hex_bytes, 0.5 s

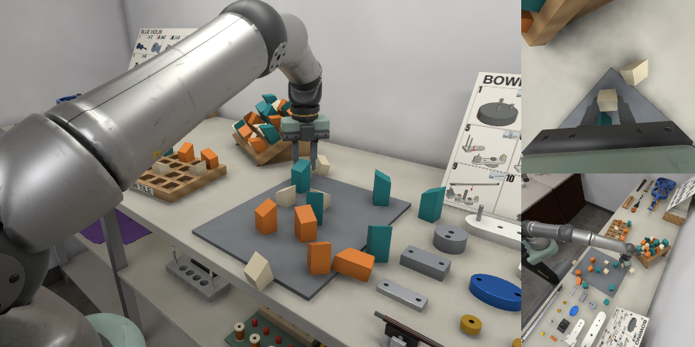R 96 356 841, 0 100 -1, 100 0 6, 31. Base. Camera 406, -2 41 91, 100 4 0

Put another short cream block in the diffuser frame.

84350646A7F380F52ACF6800800800
